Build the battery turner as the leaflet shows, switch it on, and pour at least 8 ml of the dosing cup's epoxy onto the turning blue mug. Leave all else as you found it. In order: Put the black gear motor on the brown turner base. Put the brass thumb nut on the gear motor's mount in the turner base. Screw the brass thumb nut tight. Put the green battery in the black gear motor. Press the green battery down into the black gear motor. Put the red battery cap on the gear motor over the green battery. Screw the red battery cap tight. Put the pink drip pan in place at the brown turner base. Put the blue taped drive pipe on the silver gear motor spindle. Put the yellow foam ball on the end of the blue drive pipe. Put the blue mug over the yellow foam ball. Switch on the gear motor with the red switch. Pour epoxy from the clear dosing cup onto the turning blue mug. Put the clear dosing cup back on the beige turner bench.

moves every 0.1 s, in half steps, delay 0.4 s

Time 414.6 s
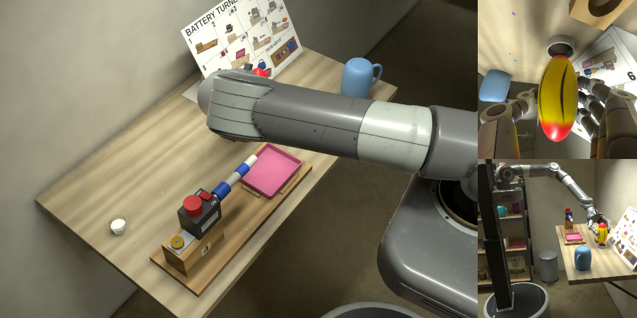C548 R508723520529562572407500537063t500457675i530543678m500543678r470532677e497620393

R511492463467504518500
R511490460465506520500
R513490459465506520500
R513492459465506520500
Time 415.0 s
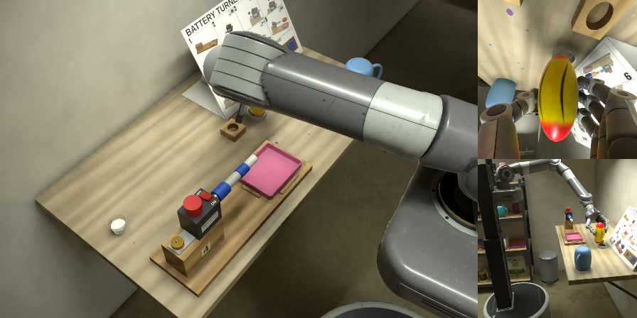C548 R510722515525574562408498539063t500457675i530543678m500543678r470532677e501607399

R511492460465506520500
R513492462465506520500
R514492464464506522500
R513492462464504522500
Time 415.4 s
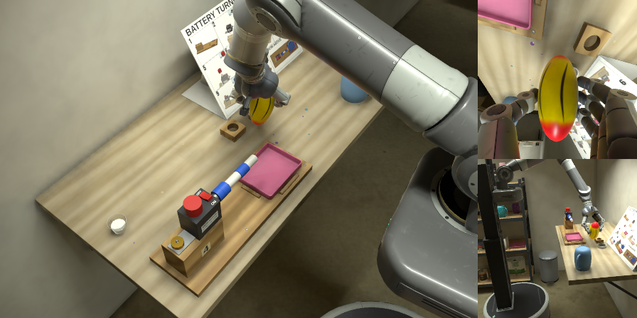C548 R512721505515590542410495543063t500457675i530543678m500543678r470532677e515585414

R514492461465504520500
R514494461465506520500
R513496462463506521500
R514494464464504522500
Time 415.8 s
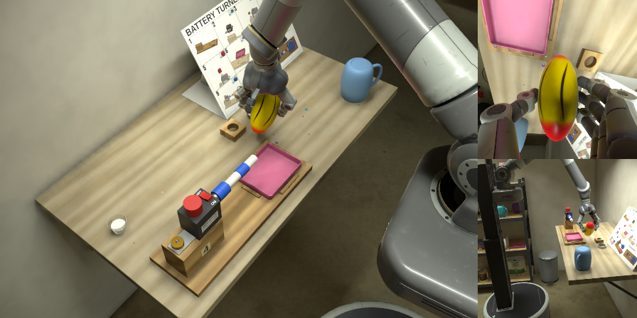C548 R515719496503598518413493548063t500457675i530543678m500543678r470532677e536574430

R514496461466506521500
R513496459465506520500
R513496459465504520500
R514498461463506521500
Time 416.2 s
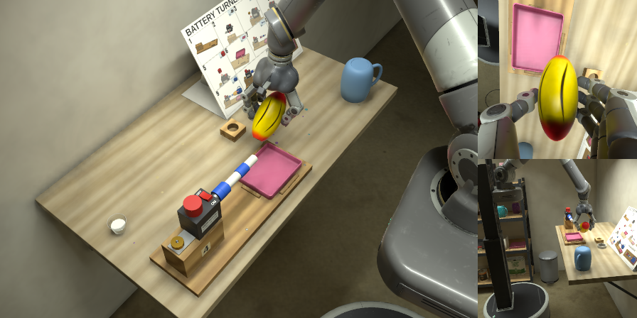C548 R517718487489599493415494553063t500457675i530543678m500543678r470532677e555571441

R513500459465506520500
R509500460468506520500
R504498461473504517500
R498498465479502512500
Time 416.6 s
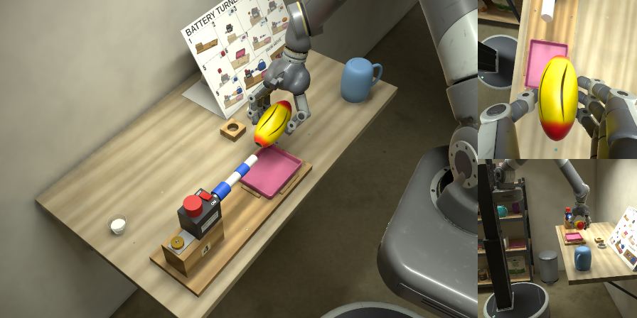C548 R519716478474592471418495557063t500457675i530543678m500543678r470532677e571575449

R491498470487502506500
R490500478
R491500487497500502500
hold
